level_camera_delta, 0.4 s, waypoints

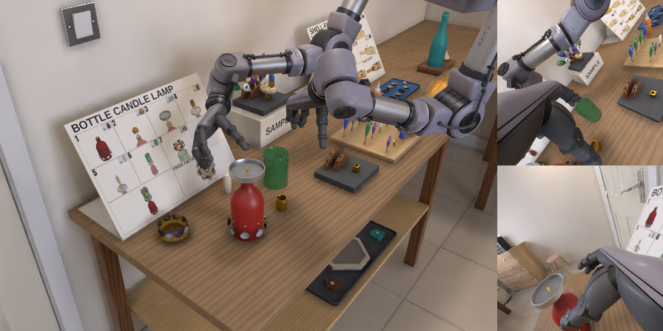R -57 555 924, 51 50 -70, -81 0 -58, 86, tips 15 -4 125, 25 97 126, 5 98 125, -15 97 122, -38 94 107. L 143 525 961, 0 100 0, 42 0 -91, 96, tips 15 11 124, 26 -103 125, 5 -104 125, -11 -40 66, -27 -37 60. Base. Camera 742, 0 54 84, 100 1 0

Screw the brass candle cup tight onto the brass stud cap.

R500500500500500500501t500500500i500501499m500501500r500500500l500502500 L489519497500495500492t500492501i499504500m500506500r500500500l500500500 B500500500
